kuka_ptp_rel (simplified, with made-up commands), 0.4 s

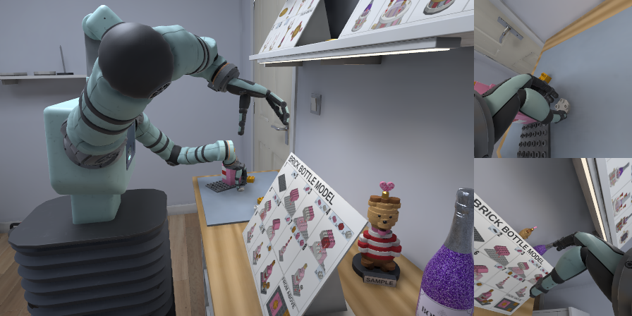R joints 121 87 -81 135 -148 123 -141, 413 -265 383, 16 -27 -95, 93 -27 23, 81, tips 13 -10 103, 18 89 104, 3 89 105. L joints 33 38 -34 111 63 -141 142, 475 257 33, 1 2 -100, -66 -75 -2, 28, tips 13 -19 105, 18 -60 105, 4 -60 105. Torso joints 273. Base. Camera 228 -883 504, 19 94 -29, 98 -20 -2

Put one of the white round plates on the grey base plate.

L: GRIP(51.9)
L: SET_thumb({thumb_x -0.1, thumb_y 24.3, thumb_z -0.3})
L: SET_index({index_x -4.5, index_y -26.6, index_z -1.3})
L: SET_middle({middle_x 1.4, middle_y 22.5, middle_z -35.8})
